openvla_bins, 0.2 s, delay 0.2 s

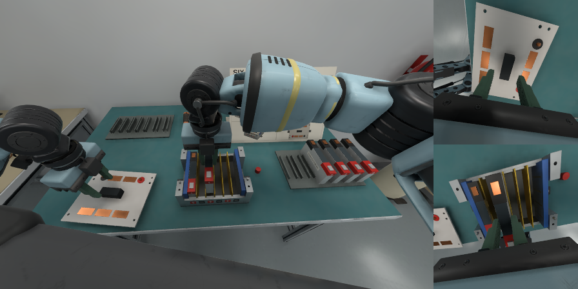R -23 45 416, 0 68 74, 100 -4 3, 22. L -330 115 413, 1 68 73, 7 -73 68, 46. Base. Head 9 48. Camera 478, 0 -67 -74

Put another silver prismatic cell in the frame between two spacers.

128 134 135 128 128 128 0 128 128 128 128 128 128 106 128 128 128 128 128
